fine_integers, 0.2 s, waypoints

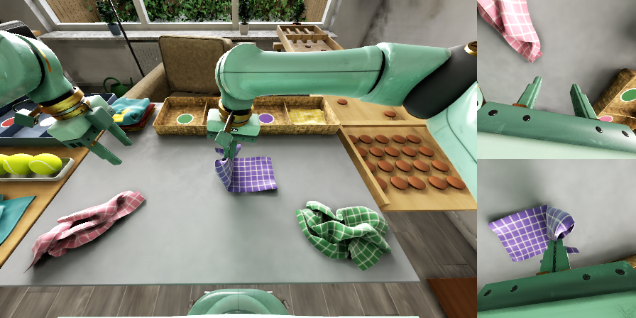R 495 25 878, 0 15 -99, 0 99 15, 2. L 485 300 901, 0 -18 -98, 100 0 0, 54. Base. Head 0 52. Camera 216 0 1206, 62 0 -78, 0 -100 0
49499,2532,87762,-70,31309,2316,194,48536,30031,90109,21241,21258,-1947,5356,0,0,0,-18,9007

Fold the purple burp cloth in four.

49605,2619,87859,-61,31299,2342,0,48529,30075,90094,21242,21261,-1936,5356,0,22,1,-34,9005
